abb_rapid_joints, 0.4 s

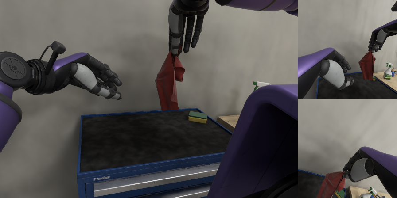R joints 127 -14 -86 68 -119 106 -89, 772 199 376, 35 -12 -93, 88 -31 37, 0, tips 26 72 218, 37 94 221, 7 89 220, -22 88 213, -48 91 191. L joints 16 65 15 114 108 -53 21, 692 455 236, 17 -81 -56, -92 7 -38, 36, tips 26 -51 218, 37 -113 219, 7 -113 219, -22 -114 213, -48 -118 191. Torso joints 396. Camera 12 541 431, 90 -29 -32, -29 -96 5
T_ROB_R: MoveAbsJ [126.9,-14.3,-86.1,67.9,-119.0,105.9,-88.5], vmax, fine, tool0;
T_ROB_R: g_MoveTo 0.0;
T_ROB_R: Set_thumb [26.3,72.1,218.2];
T_ROB_R: Set_index [36.7,94.0,221.2];
T_ROB_R: Set_middle [7.3,88.5,220.2];
T_ROB_R: Set_ring [-21.9,88.1,212.6];
T_ROB_R: Set_little [-47.7,91.3,191.2];
T_ROB_L: MoveAbsJ [16.2,64.8,15.5,113.8,108.4,-52.7,21.4], vmax, fine, tool0;
T_ROB_L: g_MoveTo 36.1;
T_ROB_L: Set_thumb [26.2,-50.8,217.9];
T_ROB_L: Set_index [36.9,-113.1,219.4];
T_ROB_L: Set_middle [6.9,-113.0,219.0];
T_ROB_L: Set_ring [-21.6,-114.1,213.1];
T_ROB_L: Set_little [-48.4,-117.6,190.9];
Set_torso [395.7];

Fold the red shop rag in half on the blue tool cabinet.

T_ROB_R: MoveAbsJ [126.5,-18.3,-89.5,60.0,-118.9,111.8,-84.8], vmax, fine, tool0;
T_ROB_R: Set_thumb [28.6,99.3,208.6];
T_ROB_R: Set_index [35.3,75.6,214.6];
T_ROB_R: Set_middle [7.9,80.8,216.3];
T_ROB_R: Set_little [-48.2,92.1,191.2];
T_ROB_L: MoveAbsJ [7.0,60.7,17.0,121.4,101.7,-41.4,38.6], vmax, fine, tool0;
T_ROB_L: g_MoveTo 36.4;
T_ROB_L: Set_thumb [26.1,-50.9,217.9];
T_ROB_L: Set_index [36.9,-113.3,218.9];
T_ROB_L: Set_middle [6.9,-112.6,219.9];
T_ROB_L: Set_ring [-21.6,-114.2,213.1];
T_ROB_L: Set_little [-47.8,-118.0,190.8];
